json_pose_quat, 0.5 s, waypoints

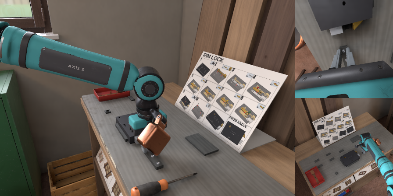R 695 -185 45, 0 0 -100, 100 4 0, 15. Camera 464 -708 478, 37 84 -41, 92 -40 0
{"arm": {"position": [0.695, -0.185, 0.045], "rotation": [0.000, 0.693, 0.721, 0.000], "gripper": 0.015}}

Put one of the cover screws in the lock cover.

{"arm": {"position": [0.695, -0.184, 0.044], "gripper": 0.009}}
